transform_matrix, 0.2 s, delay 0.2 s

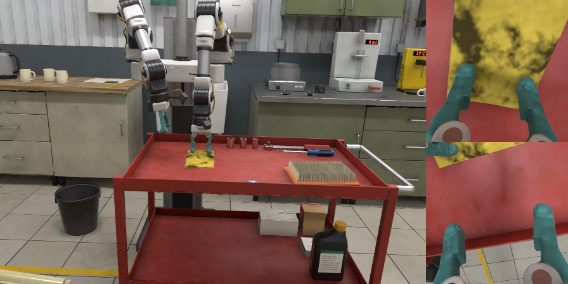R 525 6 941, -1 17 -99, 100 3 0, 72. L 464 129 843, 18 0 -98, 2 -100 0, 44. Camera 1720 195 1252, -96 -2 -29, -3 100 3
right matrix: -0.031 1.000 -0.006 0.525 0.985 0.031 0.170 0.006 0.170 -0.001 -0.985 0.941; gripper: 0.072
left matrix: 0.984 0.019 0.178 0.464 0.020 -1.000 0.000 0.129 0.178 0.003 -0.984 0.843; gripper: 0.044

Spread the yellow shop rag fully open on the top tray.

right matrix: -0.031 1.000 -0.006 0.525 0.985 0.031 0.170 0.007 0.170 -0.001 -0.985 0.940
left matrix: 0.976 -0.137 0.171 0.470 -0.135 -0.991 -0.023 0.132 0.173 -0.001 -0.985 0.842
